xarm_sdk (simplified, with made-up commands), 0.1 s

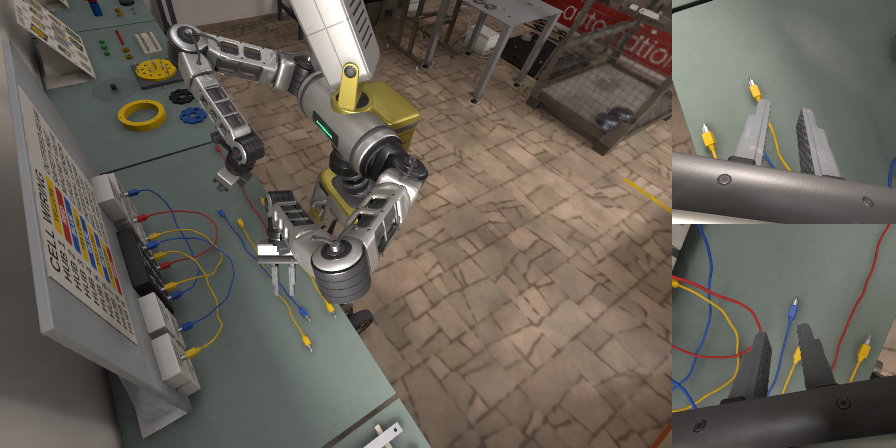R 349 -142 1007, 27 -44 -86, -84 -55 1, 25. L 347 229 989, 28 59 -76, 83 -55 -12, 25. Base. Camera 486 563 1743, -37 -47 -80, -84 53 8
right.set_servo_cartesian([348.5, -142.5, 1007.5, 179.1, -31.0, -56.3])
right.set_gripper_position(197)
left.set_servo_cartesian([347.3, 228.8, 989.5, -171.1, -39.8, 50.5])
left.set_gripper_position(195)
base.move(0.0, 0.0, 0.0)

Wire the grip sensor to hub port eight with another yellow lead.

right.set_servo_cartesian([315.4, -150.1, 971.5, 179.1, -31.0, -65.8])
left.set_servo_cartesian([314.5, 238.7, 961.5, -173.7, -40.1, 61.7])
base.move(0.3, 0.0, 0.0)
